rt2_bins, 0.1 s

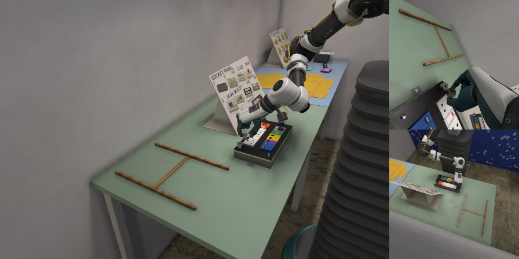R 183 -462 103, -19 -17 -97, 53 -85 5, 11, tips 15 28 124, 15 64 126, 6 44 67, -10 42 60, -22 40 54. Base. Camera 963 -96 599, -69 -54 -48, -60 80 -4

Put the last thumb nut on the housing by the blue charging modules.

0 129 140 129 134 123 132 255 128 128 128 128 128 128 128 128 128 128 128 128 128 128 128 128 128 128
